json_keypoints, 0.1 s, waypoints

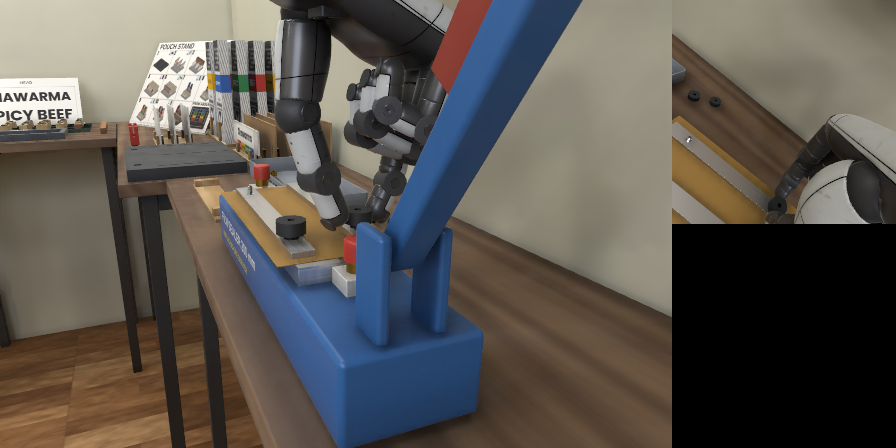R 571 -166 102, -1 1 -100, 100 8 -1, 5, tips 21 48 176, 22 86 178, 10 63 90, -14 59 80, -31 59 73. Base. Camera 411 -507 205, 37 88 -31, 92 -39 0
{"arm": {"points": [572.2, -167.7, 222.4, 558.5, -167.3, 102.5, 583.9, -165.3, 102.3], "thumb": [20.7, 47.6, 176.1], "index": [22.1, 85.8, 178.2], "middle": [9.5, 63.0, 90.2], "ring": [-14.2, 59.3, 80.4], "little": [-30.8, 59.1, 72.5]}, "base": [0.0, 0.0, 0.000]}

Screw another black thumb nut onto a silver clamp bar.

{"arm": {"points": [570.7, -166.3, 222.6, 560.8, -163.0, 102.6, 580.0, -168.6, 102.6], "thumb": [24.0, 54.7, 174.1], "index": [23.5, 75.3, 175.1], "middle": [9.5, 63.6, 89.7], "ring": [-14.6, 60.8, 79.7], "little": [-30.2, 58.8, 72.7]}, "base": [-0.1, 0.0, 0.000]}
